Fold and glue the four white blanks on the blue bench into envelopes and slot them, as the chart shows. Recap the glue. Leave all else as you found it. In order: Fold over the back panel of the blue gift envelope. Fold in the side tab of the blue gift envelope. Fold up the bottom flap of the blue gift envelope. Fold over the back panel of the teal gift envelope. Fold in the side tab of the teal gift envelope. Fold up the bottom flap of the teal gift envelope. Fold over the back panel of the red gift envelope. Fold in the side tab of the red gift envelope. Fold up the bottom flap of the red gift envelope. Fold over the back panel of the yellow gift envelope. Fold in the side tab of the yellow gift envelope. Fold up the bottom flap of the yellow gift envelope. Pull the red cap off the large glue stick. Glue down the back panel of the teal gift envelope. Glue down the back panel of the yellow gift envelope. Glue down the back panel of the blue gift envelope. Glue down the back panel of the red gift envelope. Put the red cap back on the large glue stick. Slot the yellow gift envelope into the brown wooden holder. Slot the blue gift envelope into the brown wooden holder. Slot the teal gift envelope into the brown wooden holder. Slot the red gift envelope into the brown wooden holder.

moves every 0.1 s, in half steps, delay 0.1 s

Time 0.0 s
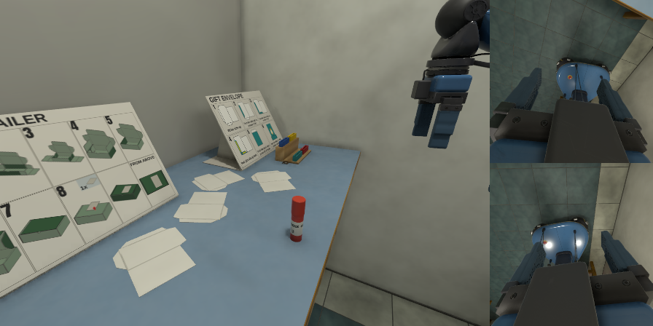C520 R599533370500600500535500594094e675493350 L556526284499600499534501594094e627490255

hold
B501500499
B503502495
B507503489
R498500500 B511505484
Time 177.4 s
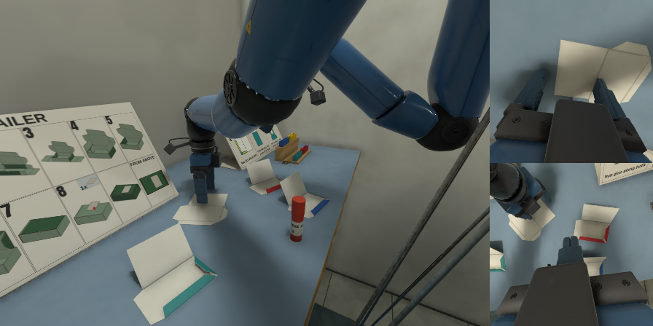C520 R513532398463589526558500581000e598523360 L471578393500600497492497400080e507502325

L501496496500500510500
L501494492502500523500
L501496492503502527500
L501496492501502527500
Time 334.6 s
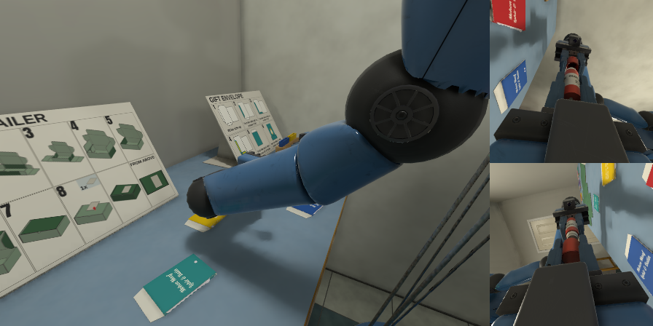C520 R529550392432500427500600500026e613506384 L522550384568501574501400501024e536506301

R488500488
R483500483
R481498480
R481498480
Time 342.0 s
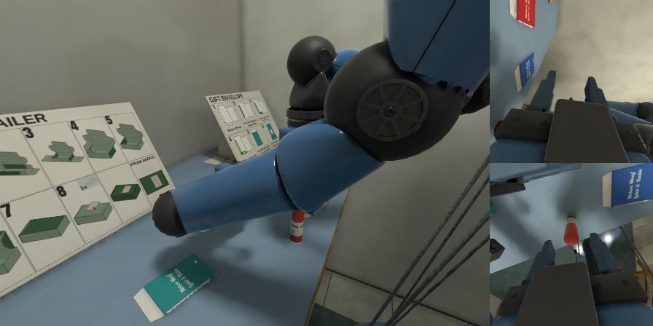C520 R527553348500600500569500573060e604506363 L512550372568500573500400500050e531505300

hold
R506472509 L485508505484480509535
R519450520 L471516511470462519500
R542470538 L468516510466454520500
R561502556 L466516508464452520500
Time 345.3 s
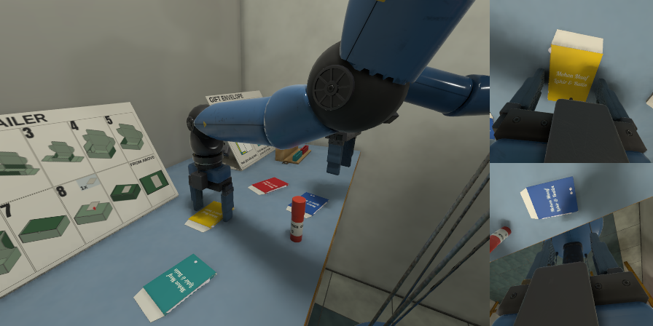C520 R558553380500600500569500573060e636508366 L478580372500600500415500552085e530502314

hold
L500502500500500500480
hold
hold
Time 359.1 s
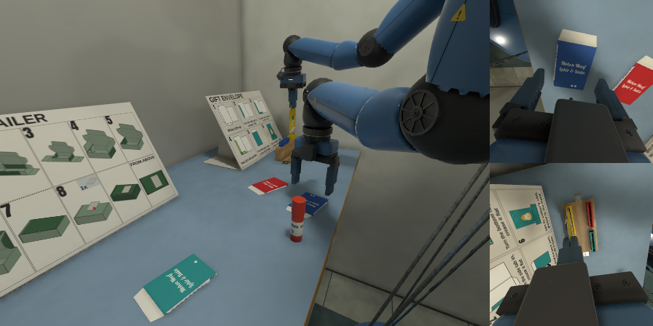C520 R551530496508599514586500450000e590481421 L543568383500600500426500568085e551507303

hold
R500498500
hold
R500504502
R502508502
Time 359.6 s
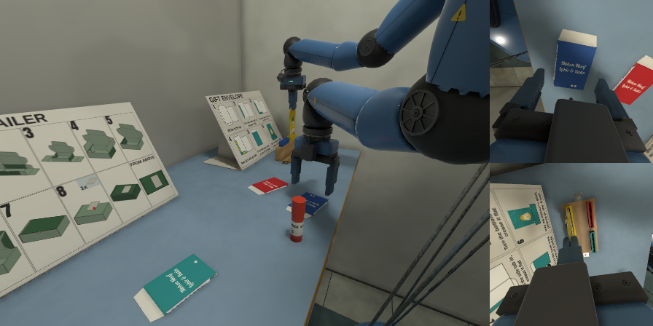C520 R551531496508599514586500450000e590482421 L543568383500600500426500568085e551507303

R502510500
R500510498
R497508495
R497506493498500502500
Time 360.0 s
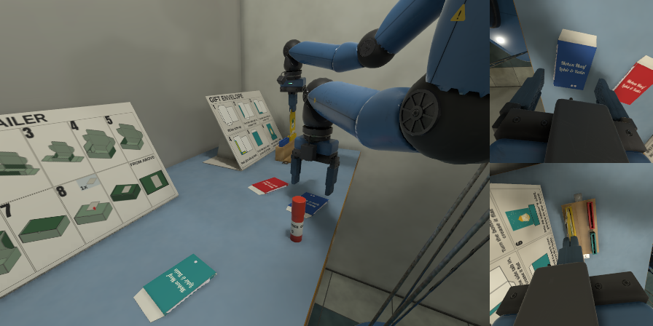C520 R551533496508599514586500450000e590482421 L543568383500600500426500568085e551507303

R499504496
R500504498495500503500
R502506502493500505500
R503504507493500505500
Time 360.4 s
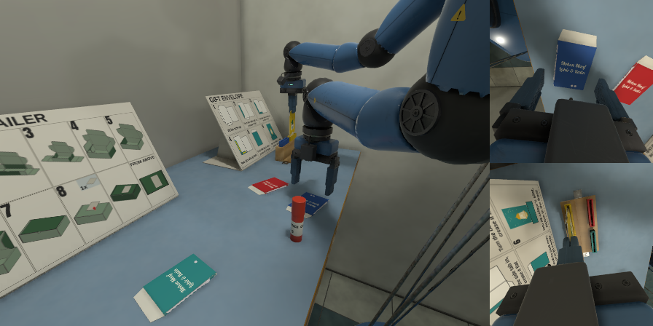C520 R551534495506599511586500450000e591482421 L543568383500600500426500568085e551507303

R503504507493500503500
R503502507493500505500
R503504507493500505500
R505504507493500505500
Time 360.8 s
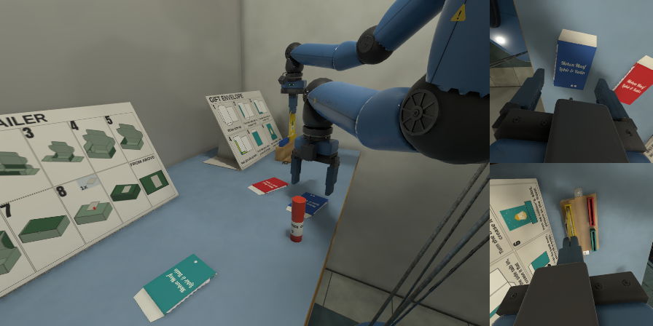C520 R552536497503600504586500450000e591478425 L543568383500600500426500568085e551507303

R505502507493500505500
R503504507493500505500
R501506504
R502508502
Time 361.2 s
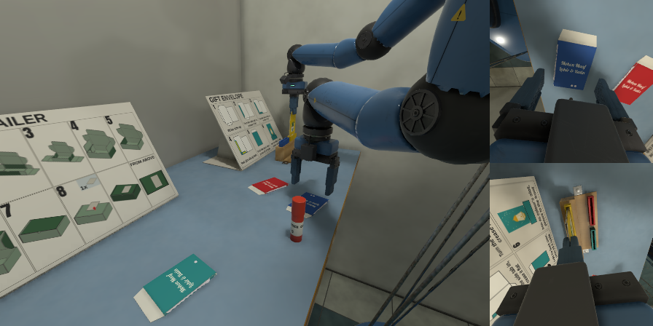C520 R553537498500600500586500450000e592476428 L543568383500600500426500568085e551507303

R502508500
R500510500
R500512500
hold
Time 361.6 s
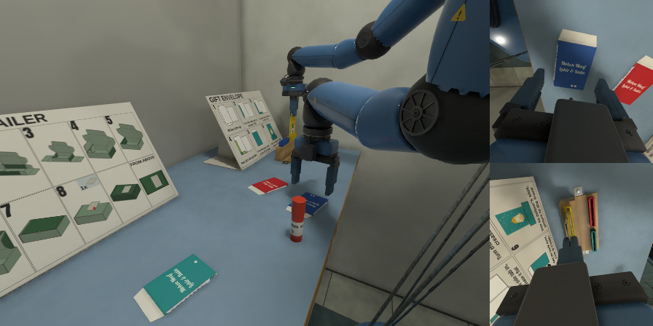C520 R553539498500600500586500450000e592476429 L543568383500600500426500568085e551507303

hold
R500500500
hold
hold
hold
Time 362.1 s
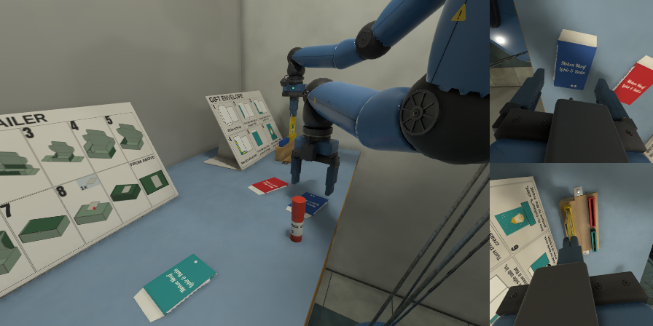C520 R553539498500600500586500450000e592476429 L543568383500600500426500568085e551507303

R500500500500500500526
hold
hold
hold
hold
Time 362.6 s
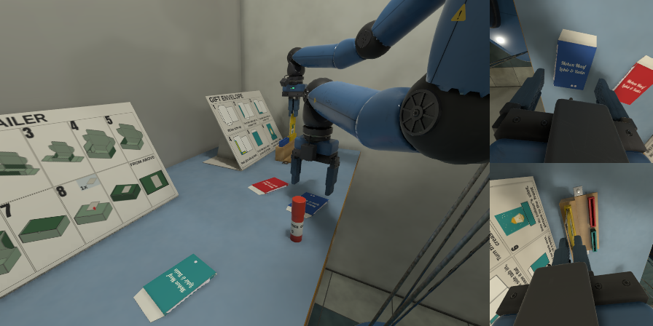C520 R553539498500600500586500450018e591475429 L543568383500600500426500568085e551507303

hold
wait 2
R500490500
R502464500
R502450498
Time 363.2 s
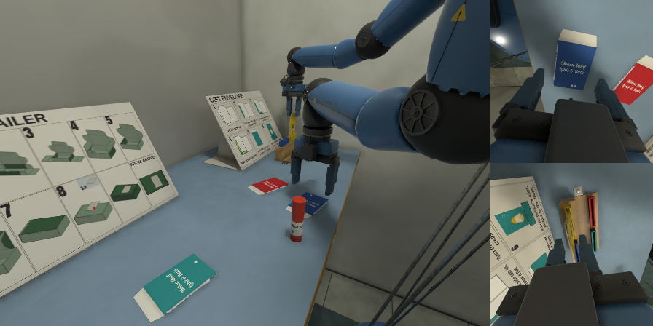C520 R553537498500600500586500450026e592476429 L543568383500600500426500568085e551507303

R502468498
R500490498
hold
hold
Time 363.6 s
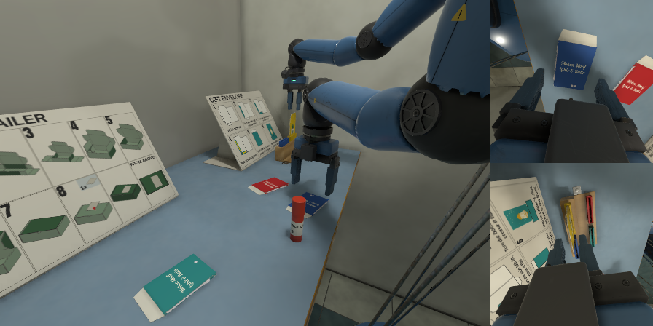C520 R553531498500600500586500450026e592476428 L543568383500600500426500568085e551507303

hold
L502530502
L501558506
L499558504
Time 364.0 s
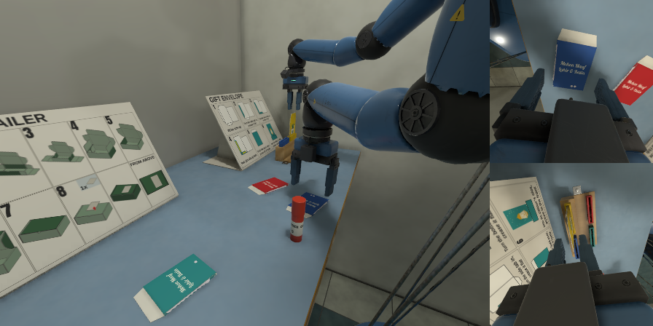C520 R553532498500600500586500450026e592476428 L543572383500600499426500568085e551507304

L500542500500500498500
L500524498
L500510500
hold
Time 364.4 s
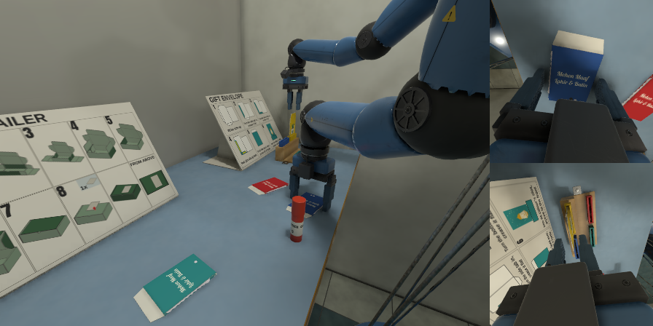C520 R553532498500600500586500450026e592476428 L543580383500600500426501568085e551507305

hold
hold
R500500502 L500506498500500500480
hold
hold
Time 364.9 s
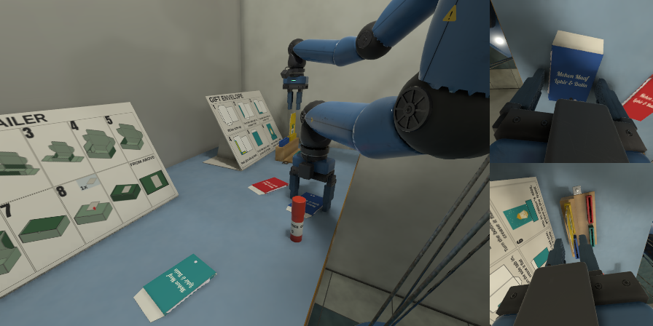C520 R553531498500600500586500450026e592476428 L543580383500600499426501568085e551507305

hold
hold
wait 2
L498506502500500500495
hold
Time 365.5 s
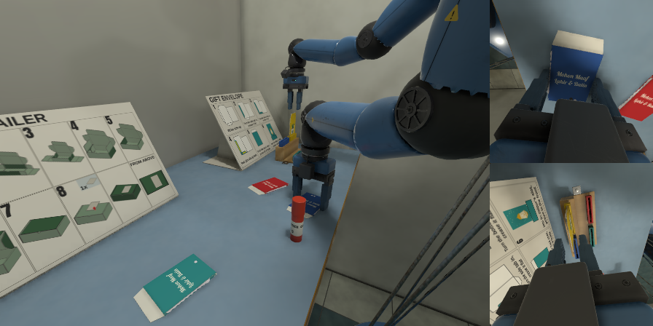C520 R553531498500600500586500450026e592476428 L543580383500600499426501568069e551507305

hold
R500502478506490511500 L497486504500508500500
R501500451510482522500 L497468507500516502500
R506500434511478527500 L499456508499522504500
R507496420514474535500 L498462512497536506500
